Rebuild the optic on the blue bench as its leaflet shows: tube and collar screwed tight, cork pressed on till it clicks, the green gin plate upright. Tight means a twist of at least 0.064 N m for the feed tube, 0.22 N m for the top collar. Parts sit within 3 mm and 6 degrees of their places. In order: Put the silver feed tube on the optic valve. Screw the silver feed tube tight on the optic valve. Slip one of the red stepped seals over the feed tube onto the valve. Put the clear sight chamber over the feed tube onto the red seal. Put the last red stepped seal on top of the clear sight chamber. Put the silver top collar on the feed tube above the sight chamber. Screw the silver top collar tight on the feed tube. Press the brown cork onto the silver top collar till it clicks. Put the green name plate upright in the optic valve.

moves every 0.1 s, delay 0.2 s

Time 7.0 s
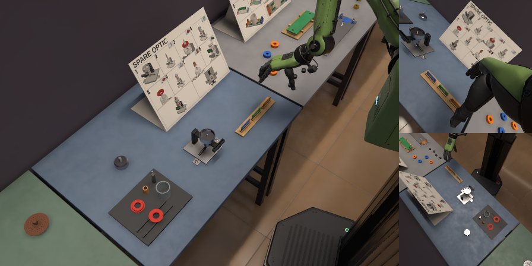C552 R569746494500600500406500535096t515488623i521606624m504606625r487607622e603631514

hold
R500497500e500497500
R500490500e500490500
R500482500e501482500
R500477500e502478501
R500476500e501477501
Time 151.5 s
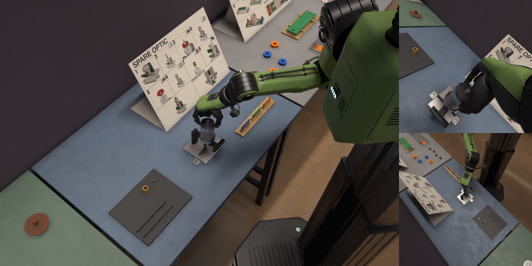C552 R506750451498600496406500534028t508516624i516575625m506545563r490543555e600708469

hold
Rt512518497i501483496
Rt503506499i500494499
Rt498499500i500501500
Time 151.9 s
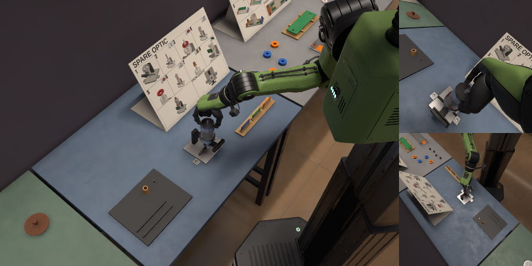C552 R506750451498600495407500536029t510516624i516575625m506545563r490543555e601707469

Rt498498500i500502500
R500499501501500499500t499497500i500502500
R500499501502497499500t500496500i500503500
R500500500504494499500t503496500i499505500m500499505r500498504
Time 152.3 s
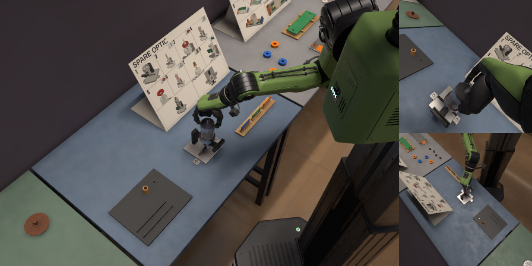C552 R506750451498600495407500536032t509514624i516578625m506545563r490543555e600707469

R499500499507490498500t505497500i499504500m500498507r500497506
R499500498509486497500t505499500m500499507r500497507
R499500497510485498500m500500506r500499506
R500500497509484498500r500500504
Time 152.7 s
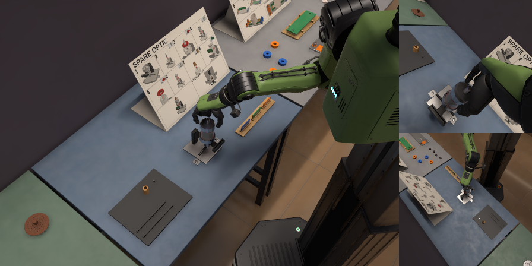C552 R506750451500600501404500528038t511510624i515582625m506543567r490541559e600708468

R501500497509485499500t501501500m500500503
R501500498508486499500r500500501
R501500498507488500500r500500501
R500500499505492500500m500501501
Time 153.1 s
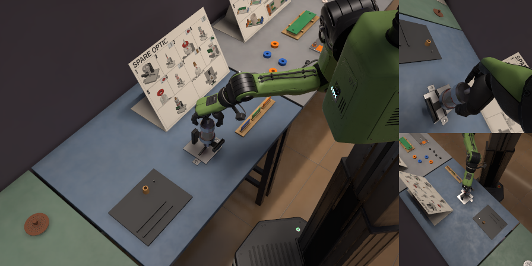C552 R506749451501599515400500506038t514510624i515583625m506543573r490540565e600709466

R500500499502496500500
hold
hold
R500501500500500500500
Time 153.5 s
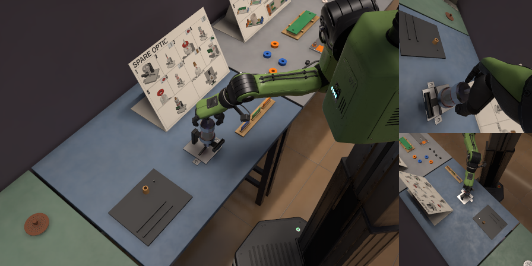C552 R506749451499597522400500493037t515511624i515583625m506544574r490540566e600709466

Rt501505500i500496500
Ri500495500
R500500500t500505500i500495500
Rt500499500i500495500
Rt500501500i500499500
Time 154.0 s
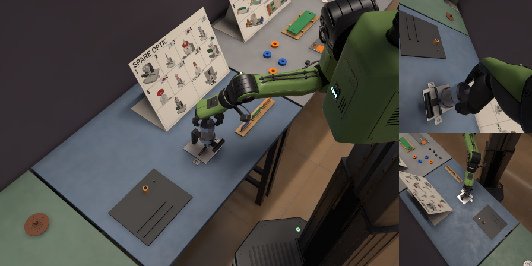C552 R506749451498597522400500493033t515513624i515578625m506544574r490540566e600709466

Rt501510499i501491499m500499499r500500499
Rt501519497i501483497m500500497r500500497
Rt501524496i502478495
Rm500500497r500500497
Rt502524496i503476495m500500497r500500497
R499500500498503500500m500500497
R499500501496507500500t501524495m500500497r500500497
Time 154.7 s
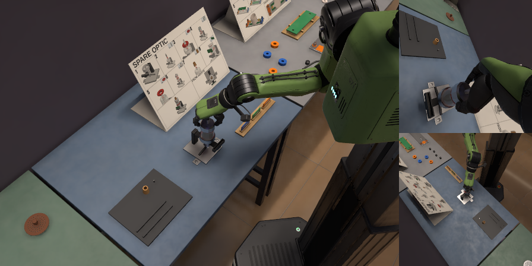C552 R506749451499597522400500493030t515516624i515577625m506544571r490540562e600709466

R499500502493511500500
R500500502492514500500i502477495m500500497r500501497
R500500502491516501500
R500500503490516502500t507524495m500500497r500501498
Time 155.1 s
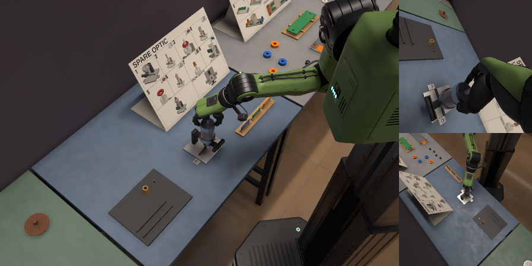C552 R506749451501599515400500505029t512516624i516576625m506544567r490540559e600709466

R500500503491516502500
R500500503491515502500t511524496m500501498r500501499
R500500502493512502500
R500500502495508501500
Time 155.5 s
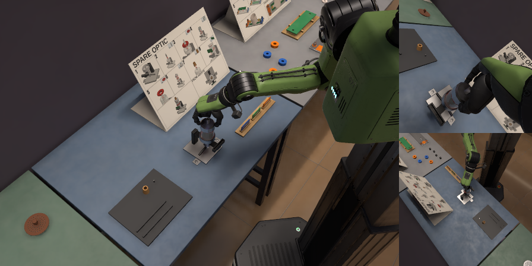C552 R506750451500600501404500527028t509517624i516575625m506544564r490542557e600708468

R500500502497505501500t513524496r500501499
hold
hold
R500499502t511518497i500483497
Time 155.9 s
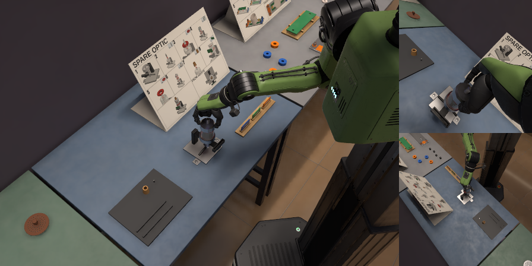C552 R506750451497600495407499536028t509517624i517575625m506545563r490543555e601707469

Rt504506499i500494499
Rt500499500i500501500
Rt499498500i500502500
Rt500497500i500503500
R499497500t500496500i500503500
R495489498499503500500t503496500i499504500m500499505r500498505
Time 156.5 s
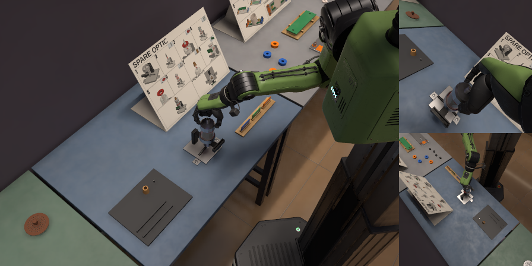C552 R506750451498600495407500536031t509515624i517578626m506545563r490543555e601707469

R490482494497506501500t504498500i499502500m500500506r500497506
R476487484492507504500t504500501m500500506r500497507
R463498475488507506500i499500500m500500506r500499506
R457509471487506507500t502500500m500499505
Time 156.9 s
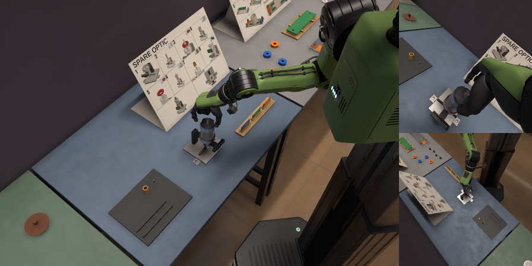C552 R504745450497600493409500540037t512511624i516582626m506544567r490541559e598708469

R457517471487505507500
R459523472487504507500t501500500
R461527473487504508500m500500501r500500501
R462528474488504508500
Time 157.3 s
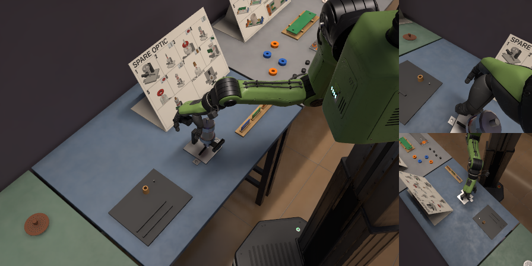C552 R487748438487596476413500549036t514511624i515582626m506544573r490540565e587715454

R462529474488504508500
R463530473489503508500
R467530475491502507500
R477526481494501504500
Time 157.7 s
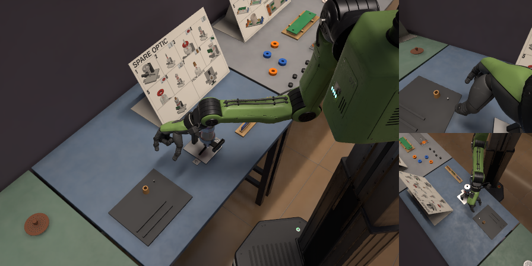C552 R470759426475588460416500553036t515511625i515582626m506544574r490540566e577717442

R488521487497500502500
R496512494
R499504499
R500500501
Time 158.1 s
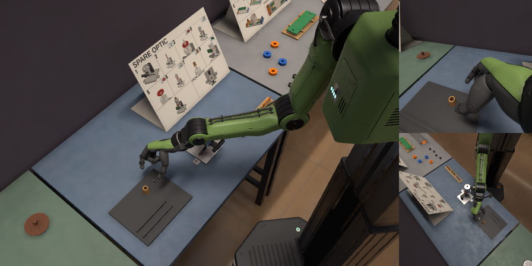C552 R459771416469582452416500555036t515511625i515582626m506544574r490540566e567716434

hold
hold
hold
R498507497500499500500t500504500i500495500
R495514494
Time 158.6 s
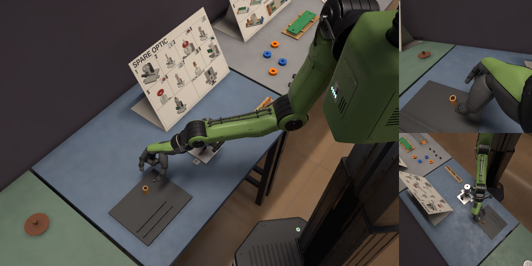C552 R459771416469582452416500555036t515511625i515582626m506544574r490540566e567716434

R492518490500498500500t500504500i500495500
R492520489500498500500t500504500i500495500
R493519489500498500500t500504500
R494517491500498500500t500504500
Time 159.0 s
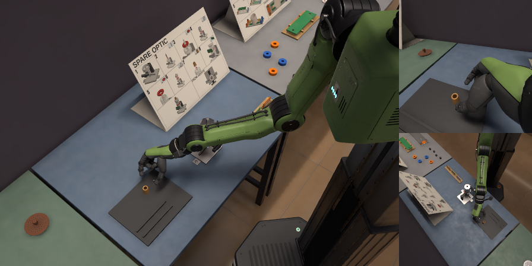C552 R457776413470582452415500553030t515515625i515577626m506544574r490540566e563715432

R495512493t500503499i500496499
R497508496500499500500t500502500i499500500
R499504498i500501500
hold
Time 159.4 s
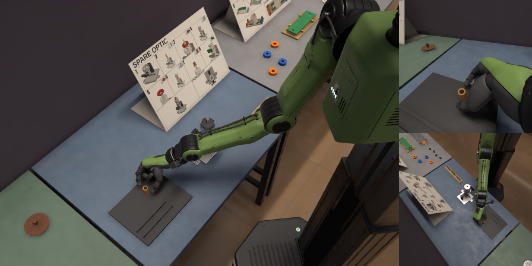C552 R455783409471582451414500551023t515520624i515573625m506544574r490540566e556713429

hold
hold
Rt500506500i500495500
hold
Rt500506500i500495500
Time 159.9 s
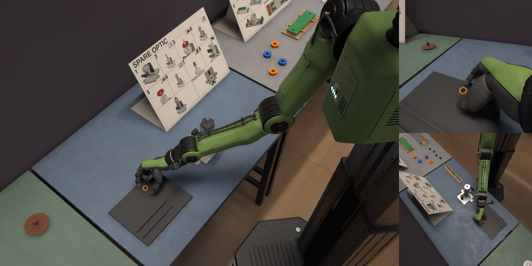C552 R455784409471582451414500551023t515520625i515573625m506544574r490540566e555713429

Rt500505500i500495500
Rt500505500i500495500
Rt500505500i500495500
Rt500505500i500495500
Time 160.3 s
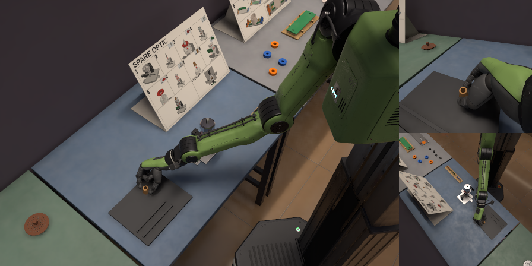C552 R455784409471582451414500551013t515528625i516568626m506544574r490540566e555713429

Rt500505500i500494500
Rt500504498i500495498
R500500500t501511496i502489496m500500497r500501498
Rt501517494i503484494r500500497
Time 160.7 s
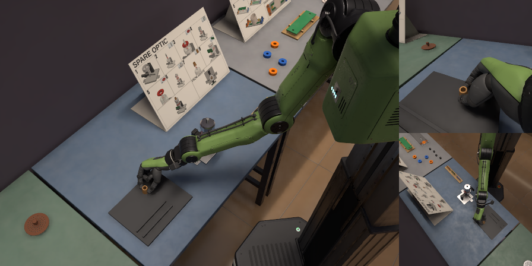C552 R454784409471582451414500551007t515531625i515563626m506544574r490540566e555713429

Rt501518494m500500497r500500497
Rm500500497r500500497
R500495500i502484494m500500497r500500497
R499487500m500500497r500500497
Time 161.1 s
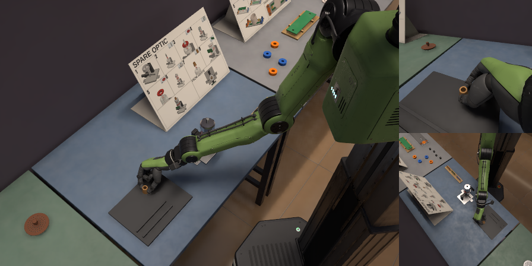C552 R455784409471582451414500551005t515533624i516562625m506544571r490540563e555713429

R500476503500501500500m500500497r500500497
R501465510500502500500
R503458517500503500500m500500497r500501497
R504456521500504500500
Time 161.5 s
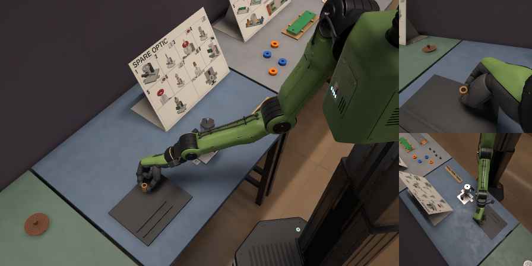C552 R454779409471582451414500551005t515533624i515562625m507544568r490540560e558714430

R504455522500505500500m500500497
R504455523500505500500m500501498r500501499
R504455523500506500500
R504455523500506500500
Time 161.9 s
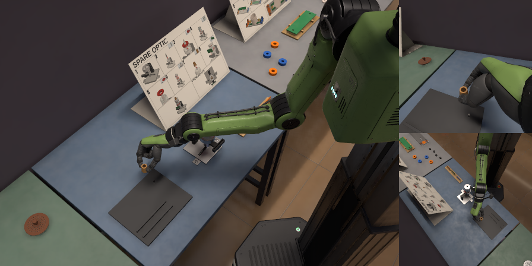C552 R456760418468582453417500556005t515533624i515562625m507544564r490541557e565716436

R504455523500507500500
R505456523500508500500
R505456523500508500500
R504457522500508500500
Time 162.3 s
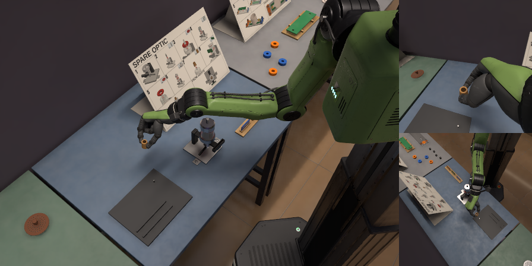C552 R457741428464582456423500564006t515533624i515562625m507545563r490542556e567715444

R503463519500507500500
R502472514500506500500
R501483508500504500500
hold
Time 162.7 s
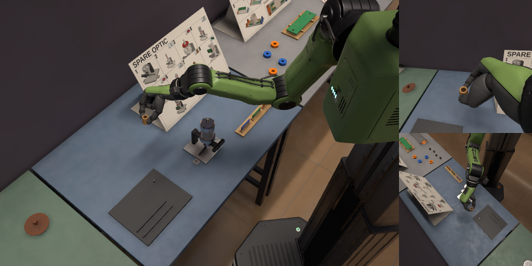C552 R459723437459582461431500572006t515533624i515562625m507545563r490542556e564713453

R500499501
hold
hold
B496500500
B486500498
